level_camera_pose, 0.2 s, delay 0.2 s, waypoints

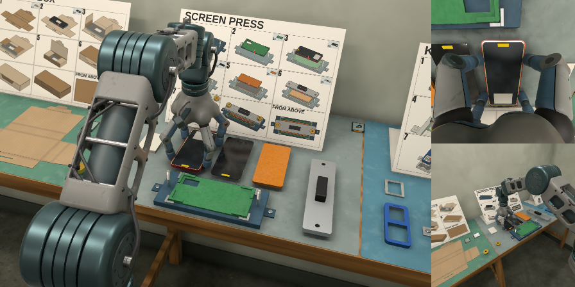R -37 628 820, 0 100 0, -46 0 89, 104, tips 0 -61 157, 62 0 157, 0 62 157, -62 0 157. Camera 647, 1 60 80, 100 -2 0
R491657455500600500454500589104t500500500i500500500m500500500r500500500

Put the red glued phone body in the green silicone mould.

R491655455500600500454500589089t500515499i476500497m500476497r524500497
